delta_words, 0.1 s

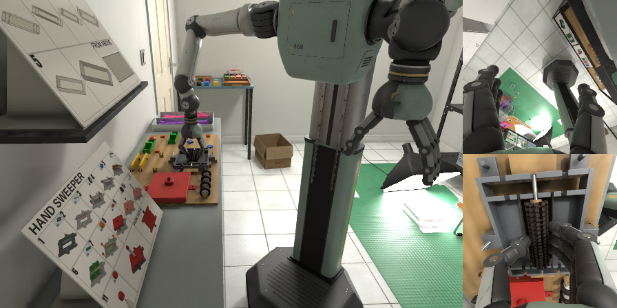R -167 551 1219, 0 100 2, 100 0 5, 26, tips 0 -23 144, 23 21 146, 0 21 147, -23 21 146. L 295 242 515, 0 100 0, -72 0 69, 126, tips 0 76 145, 23 -74 147, 0 -74 147, -23 -74 147. Base. Camera 1400, 0 41 91, 100 0 0

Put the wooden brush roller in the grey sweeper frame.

R right 0 tipaway 0 close 15t500514495i500492498m500491498r500491498 L right 0 B500500500
